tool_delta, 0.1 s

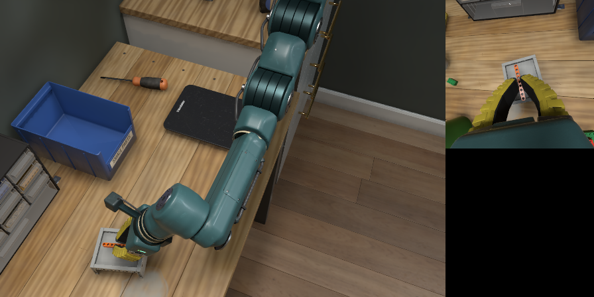R -205 793 305, -59 81 5, 9 0 100, 6. Base. Camera 874, 0 83 56, 100 0 0

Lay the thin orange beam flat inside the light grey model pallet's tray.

R494503516500500501501
